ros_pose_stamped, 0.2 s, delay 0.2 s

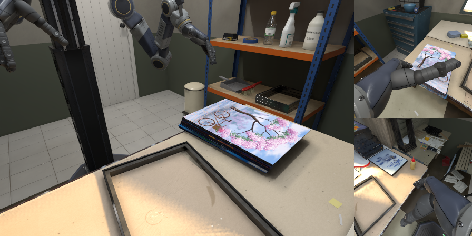R 480 -171 320, 39 33 -86, 26 -94 -24, 96, tips 15 -12 123, 21 106 124, 4 106 125, -13 107 122, -28 104 102. L 443 335 223, 35 -38 -86, -61 -78 10, 82, tips 117 -9 61, 21 -106 124, 4 -106 125, -14 -121 117, -31 -111 97. Camera 1017 -205 396, -70 53 -48, 61 79 -2
right_pose: {position: {x: 0.4800, y: -0.1707, z: 0.3203}, orientation: {x: -0.959, y: -0.104, z: -0.221, w: 0.147}}
right_gripper: {position: 0.0960}
right_thumb: {thumb_x: 0.0149, thumb_y: -0.0119, thumb_z: 0.1231}
right_index: {index_x: 0.0211, index_y: 0.1056, index_z: 0.1242}
right_middle: {middle_x: 0.0039, middle_y: 0.1062, middle_z: 0.1253}
right_ring: {ring_x: -0.0126, ring_y: 0.1067, ring_z: 0.1216}
right_little: {little_x: -0.0282, little_y: 0.1043, little_z: 0.1022}
left_pose: {position: {x: 0.4425, y: 0.3353, z: 0.2230}, orientation: {x: 0.916, y: -0.301, z: 0.232, w: 0.131}}
left_gripper: {position: 0.0819}
left_thumb: {thumb_x: 0.1171, thumb_y: -0.0090, thumb_z: 0.0611}
left_index: {index_x: 0.0211, index_y: -0.1056, index_z: 0.1242}
left_middle: {middle_x: 0.0040, middle_y: -0.1062, middle_z: 0.1253}
left_ring: {ring_x: -0.0135, ring_y: -0.1207, ring_z: 0.1166}
left_little: {little_x: -0.0312, little_y: -0.1113, little_z: 0.0973}

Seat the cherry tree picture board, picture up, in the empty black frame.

right_pose: {position: {x: 0.4797, y: -0.1709, z: 0.3204}, orientation: {x: -0.958, y: -0.104, z: -0.221, w: 0.147}}
left_pose: {position: {x: 0.4986, y: 0.3355, z: 0.2197}, orientation: {x: 0.892, y: -0.411, z: 0.173, w: 0.074}}
left_gripper: {position: 0.0822}
left_thumb: {thumb_x: 0.1172, thumb_y: -0.0089, thumb_z: 0.0611}
left_ring: {ring_x: -0.0136, ring_y: -0.1209, ring_z: 0.1165}
left_little: {little_x: -0.0312, little_y: -0.1113, little_z: 0.0972}
